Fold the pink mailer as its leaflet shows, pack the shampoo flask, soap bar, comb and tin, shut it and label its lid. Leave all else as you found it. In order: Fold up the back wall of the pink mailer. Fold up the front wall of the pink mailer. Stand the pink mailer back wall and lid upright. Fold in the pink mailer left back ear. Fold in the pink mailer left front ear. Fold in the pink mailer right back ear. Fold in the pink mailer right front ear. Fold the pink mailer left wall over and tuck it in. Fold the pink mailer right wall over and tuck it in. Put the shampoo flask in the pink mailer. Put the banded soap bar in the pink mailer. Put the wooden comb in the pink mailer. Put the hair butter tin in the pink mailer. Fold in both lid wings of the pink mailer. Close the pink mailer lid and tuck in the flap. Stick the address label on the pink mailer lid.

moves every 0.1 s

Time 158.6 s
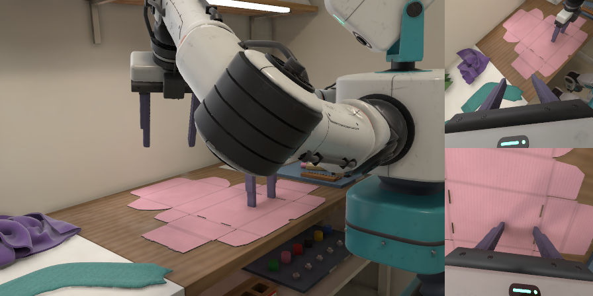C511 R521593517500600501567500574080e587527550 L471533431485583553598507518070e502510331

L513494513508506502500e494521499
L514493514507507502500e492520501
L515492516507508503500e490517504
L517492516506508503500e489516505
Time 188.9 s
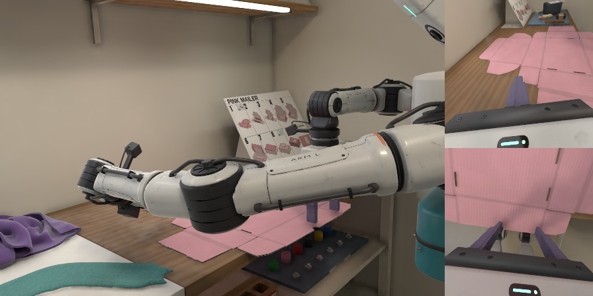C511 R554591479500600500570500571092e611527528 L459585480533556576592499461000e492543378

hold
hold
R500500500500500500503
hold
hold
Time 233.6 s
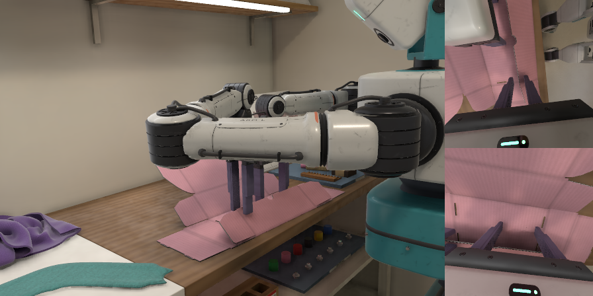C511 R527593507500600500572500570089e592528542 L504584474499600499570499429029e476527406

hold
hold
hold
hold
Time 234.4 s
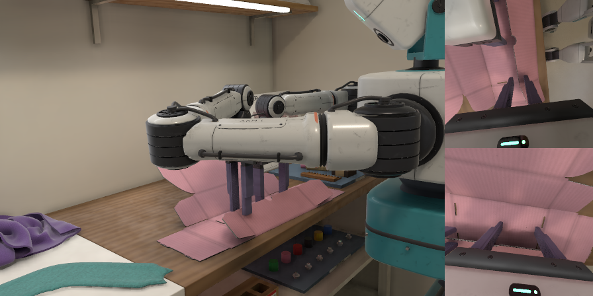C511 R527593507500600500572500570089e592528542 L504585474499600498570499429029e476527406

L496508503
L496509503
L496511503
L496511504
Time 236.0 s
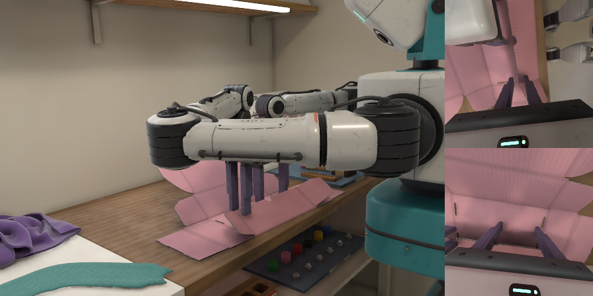C511 R526593507500600500572500570089e592528542 L504585474499600499570500429029e476527406

L502496497
L503495496501500501500
L504494495501499501505
L505494494
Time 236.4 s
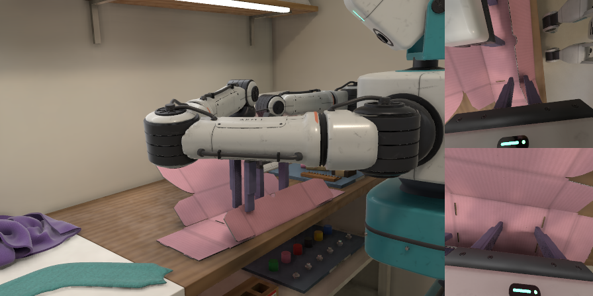C511 R526593507500600500572500570089e592528543 L506582472498600501571502429028e475526405

L506494493500500500506
L506495493
L507495493499500500510
L508496492
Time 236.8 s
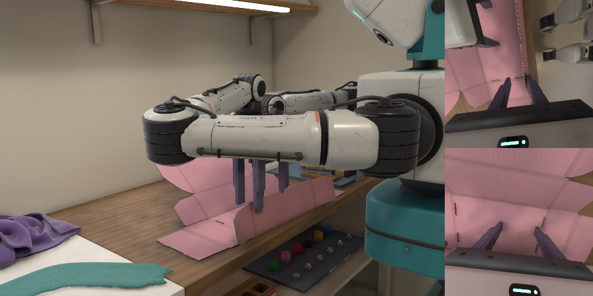C511 R526593507500600500572500570089e592528543 L509579468497600500571502429045e475525403

L508498492500500499511
L508500491
L509502491500500500511
L510504491
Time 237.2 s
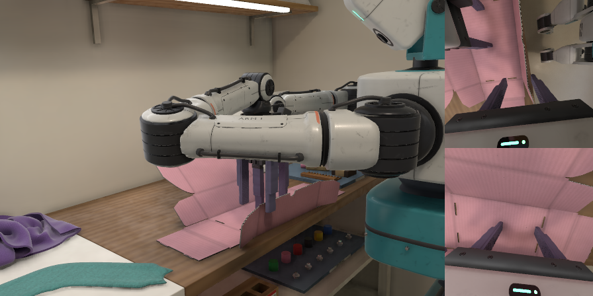C511 R526593507500600500572500570089e592528543 L513579464497600501571503429067e475525401

L509504492499501499506
L507503493
L505502495
L502502498
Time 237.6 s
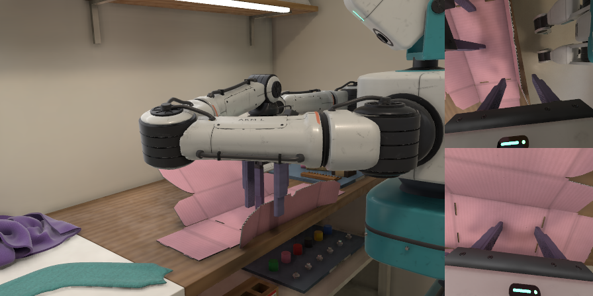C511 R526593507500600500572500570089e592528543 L516579461498600500570502429073e474525400

hold
hold
hold
R500510503500500500497 L498495501500500500496
R500507503500500500488 L497489501500500500489
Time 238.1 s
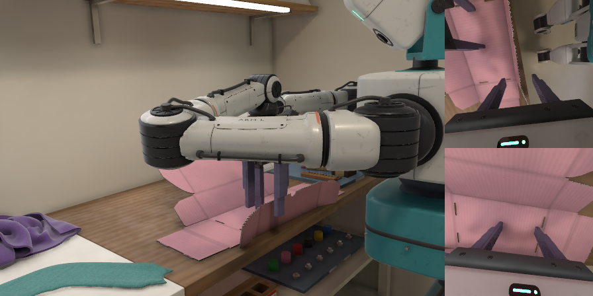C511 R526593507500600500572500570089e592528543 L516579461498600500570502429073e474525400

R501503504 L494483501
R501498504500501500479 L490479499500501500475
R502495502499501501500 L483481497504499497500
R503493500498500503493 L477485495507497493484
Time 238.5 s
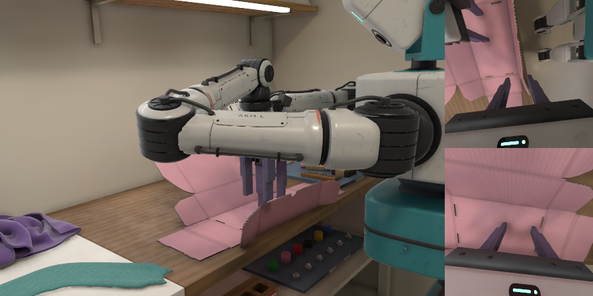C511 R527593508501600500572500569068e594528543 L513571461499600501570502428048e474522395

R505494499496500505500 L470490493509496491500e499505453
R506497500493500507493 L465492493511496491485
R507500500492500508500 L464493493511496491500
R508501499492500508492 L464495495511495490483
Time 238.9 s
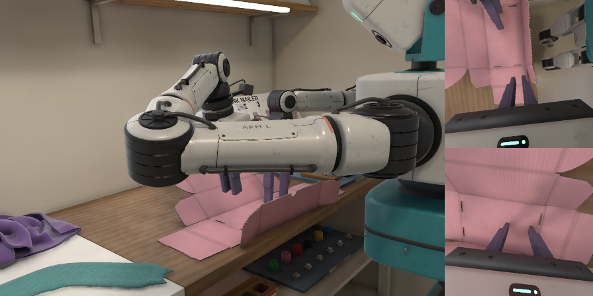C511 R529591508492599493572511569054e603530548 L499567458512598517574502433017e475525375

R508501499492500508500 L466497499510495490500
R508500499492500507493 L467499502510496491500
R508500499492500507500 L468501506511496492500
R507501499492500508493 L469503510512496492500
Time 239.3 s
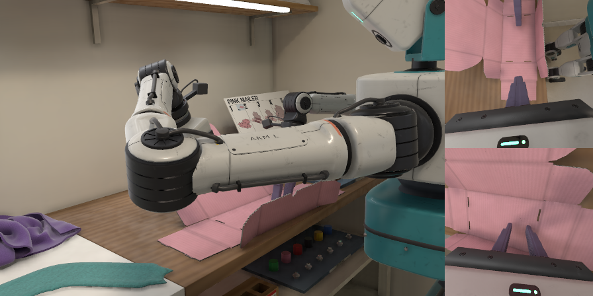C511 R533591508478595480569530566039e616535552 L482565458526590535579501439000e477530364

R508501499493500508500 L471505514513496492500
R508500500493500508493 L472507517513496492500e501508498
R508501499492500507500e530505502 L472509519512497492500
R508501499492500507492 L473509521512497492500
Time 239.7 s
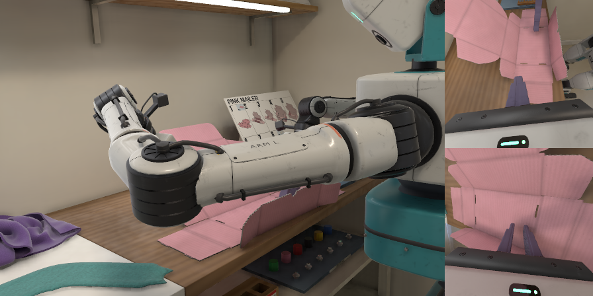C511 R537591507467589469564546561025e630538553 L469568465535577553582501443000e477533364

R508501500492500508500 L474509522513496492500
R507501499492500508493 L474510522513496492500
R507501499492500507500 L474510522512496493500
R506500499493500507500 L475510522512497493500
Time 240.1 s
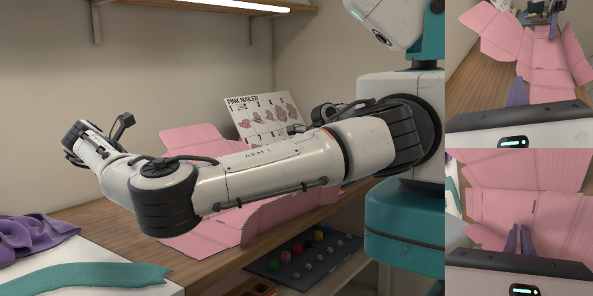C511 R540591507456580459558560555009e642541552 L458572475541561568585501448000e476540371

R506501500494500506500 L479509523511497493500
R506503499495500505500 L485509524510497494500
R506504499496499504500 L492509525507498496500
R506506498496499503503 L498510524504499498500
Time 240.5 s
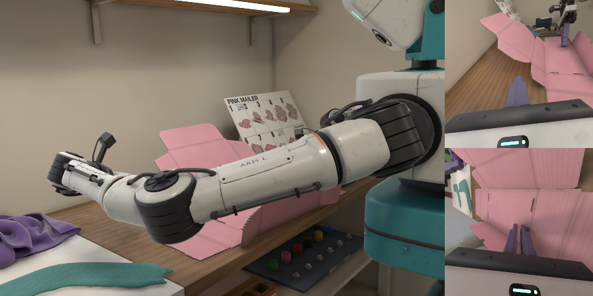C511 R542591507449572453552569550009e650543550 L451577485544546577587500450000e476547383

R506507498496500502503 L504508524503500498500
R507508497496500502503 L508507523503500498500
R508509497496499502503 L511505521503501499500
R509511497496499502489 L513502519502502499500e501502512
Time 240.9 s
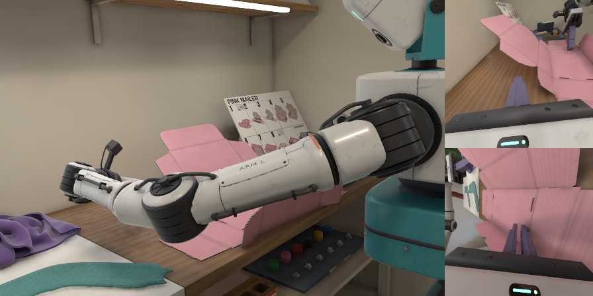C511 R543591507444565449546576546010e656544549 L454580495546541579586500449000e477550391

R509512497496499501500 L515500518502503499500
R506509497496499501500 L516500517502503499500
R506510497497499500500 L513501514502502499500
R506510497499500499500 L509500510501502499500
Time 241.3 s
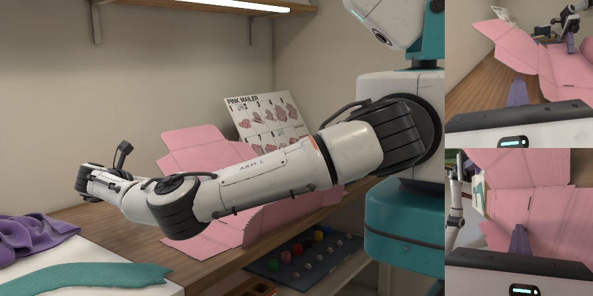C511 R545592507440558445541581541000e660545547 L461580503550538578584500446000e478552396

R506510497500500498500 L505499505
R505510497500499497500
hold
hold
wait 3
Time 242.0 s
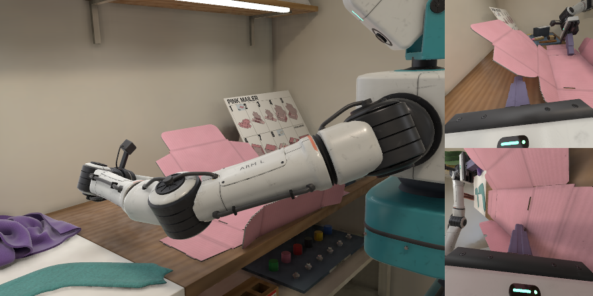C511 R545592507439557445541582540000e661544547 L462580504551537577583499445000e478552397

L501500500
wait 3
R505511497
hold
R505512497
hold
hold
R505513497
hold
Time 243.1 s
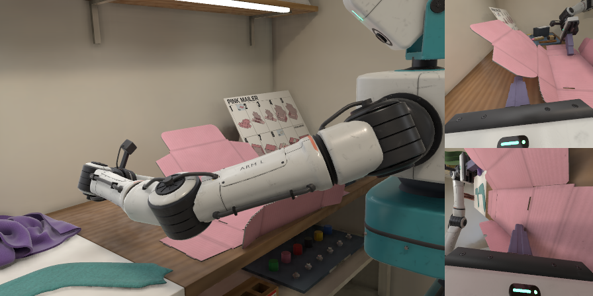C511 R545592507439557445540582540000e661545547 L462579504551537577583500445000e478552397

hold
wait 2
L503498499501502500500
L506495497502505499500
L509492495502508498500
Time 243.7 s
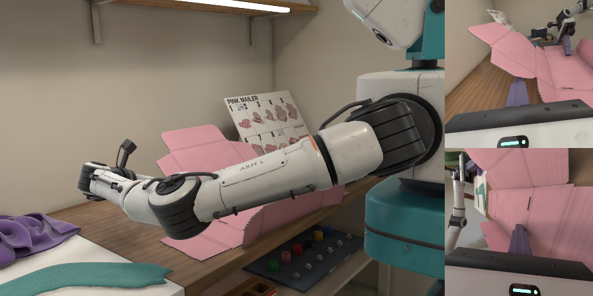C511 R545592507438557445540582540000e661545547 L463579503553536576582500443000e478552397

L512489494502510498500
L514488494501510498500
L514488494501511499500
L515490493501511500500
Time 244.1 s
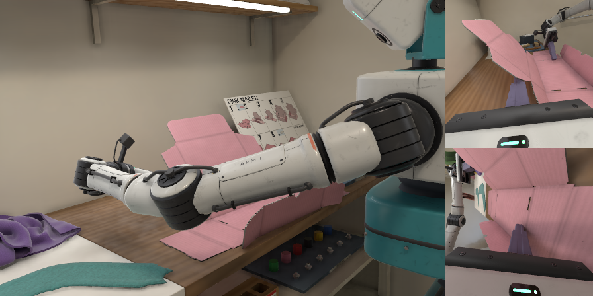C511 R545592507438557445540582540000e661545547 L469573500566533567571500430000e478550403

L516492493500511500500
L517494494499511501500
L517496495498510501500
L517501497498508502500e499495505
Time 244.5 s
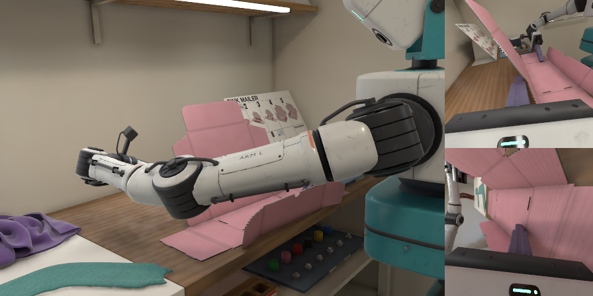C511 R545592507438557445540582540000e661545547 L476570496576534556559500420000e479547407

L517506500498506503500
L515507500498505503500
L515508500498504503500
L514509499498503503500
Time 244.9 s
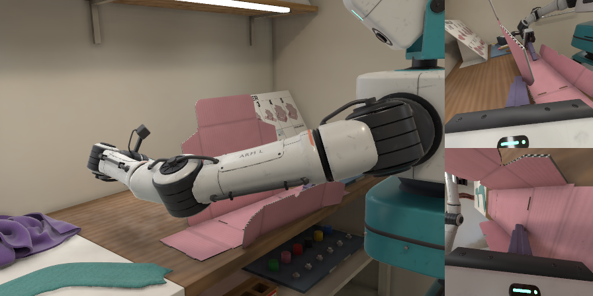C511 R545592507438557445540582540000e661545547 L483573496578539549553500415000e478547406

L512510498498501503500
L510510498498499503500
L509510497498498503500
L509509496498498503500
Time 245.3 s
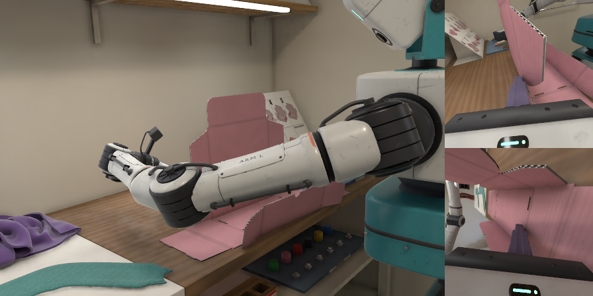C511 R545592507438557445540582540000e661545547 L488577495576544548553500415000e478549400

L510508495498497503500
L509505495498496503500e497499478
L509503494498495502500
L508503494497495503500
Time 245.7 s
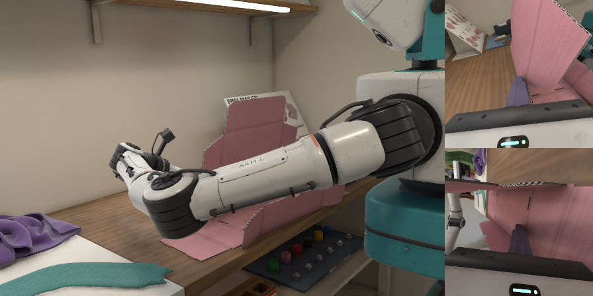C511 R545592507439557445540582540000e661545547 L491579493571549551558500418000e477550391

L509503494496495504500
L509503494496494504500
L509503494496494504500
L508504495495496505500
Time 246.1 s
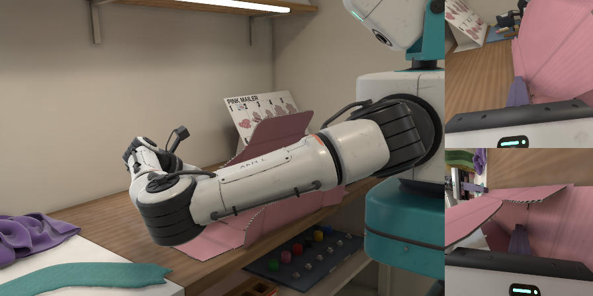C511 R546592507439557445540582540000e661545547 L495580490561557555566500425000e476548382

L508505495495497506500
L507506496495498505500
L506505497496499503500
hold
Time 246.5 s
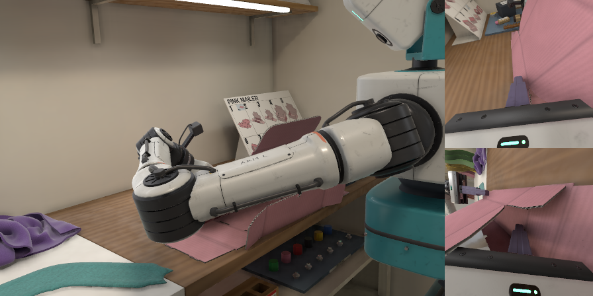C511 R546592507439557445540582540000e661545547 L497581488554565554570502428000e476545379

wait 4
R503511498
R504510498
R504508498
R505506499
